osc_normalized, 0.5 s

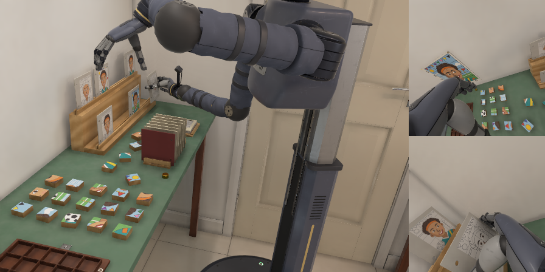R 398 -706 918, 91 -39 -16, -40 -92 1, 96, tips 15 -20 119, 21 114 120, 4 112 122, -12 114 118, -28 106 101. L 508 -30 1182, 0 0 -100, -100 0 0, 96, tips 15 12 123, 21 -106 124, 4 -106 125, -13 -107 122, -28 -104 102. Base. Camera 466 1025 1470, -17 -89 -42, -98 15 8

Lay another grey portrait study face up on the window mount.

[-0.156, 0.290, -0.040, 0.189, 0.491, 0.011, -1.00, 0.000, 0.000, 0.000, 0.000, 0.000, 0.000, 0.000, 0.000, 0.000, 0.000, 0.000, 0.000, 0.000, 0.000, 0.000, 0.000, 0.000, 0.000, 0.000, 0.000, 0.000, -1.00, 0.000, 0.000, 0.000, 0.000, 0.000, 0.000, 0.000, 0.000, 0.000, 0.000, 0.000, 0.000, 0.000, 0.000, 0.000, 0.000, 0.000, 0.000]
